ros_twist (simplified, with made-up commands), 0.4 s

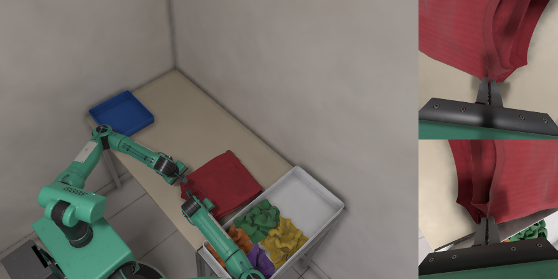R 535 -128 87, 43 -3 -90, 90 -6 43, 3. L 579 103 88, 43 -3 -90, -90 6 -43, 3. Base. Camera 52 -632 1543, 42 44 -79, 72 -69 0

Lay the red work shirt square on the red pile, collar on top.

right_twist: {linear: {x: -0.027, y: 0.002, z: -0.006}, angular: {x: -0.01, y: -0.22, z: 0.00}}
right_gripper: {position: 0.002}
left_twist: {linear: {x: -0.025, y: 0.003, z: -0.007}, angular: {x: -0.02, y: -0.23, z: 0.00}}
left_gripper: {position: 0.002}
cmd_vel: {linear: {x: 0.000, y: 0.000}, angular: {z: 0.000}}
